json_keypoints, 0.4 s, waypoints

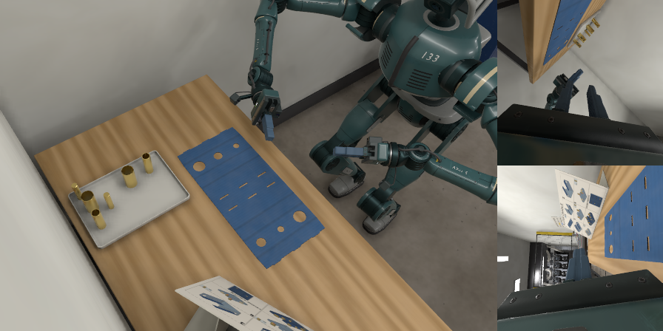R 595 -49 146, 50 86 -6, 21 -19 -96, 0. L 470 96 137, 74 -67 -6, 38 35 86, 28. Base. Camera 1135 513 1099, -37 -44 -82, -80 60 4
{"right": {"points": [534.9, -152.9, 152.8, 593.1, -47.5, 155.3, 597.4, -51.3, 136.2]}, "left": {"points": [381.4, 176.7, 144.2, 479.4, 104.7, 157.5, 461.3, 88.2, 116.7]}, "base": [0.0, 0.0, 0.000]}

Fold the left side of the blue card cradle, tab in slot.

{"right": {"points": [562.7, -135.1, 143.8, 641.9, -47.4, 120.7, 635.5, -48.9, 101.8]}, "left": {"points": [373.3, 179.0, 120.1, 487.3, 135.3, 128.3, 463.6, 96.6, 113.8]}, "base": [0.1, -0.1, 0.000]}
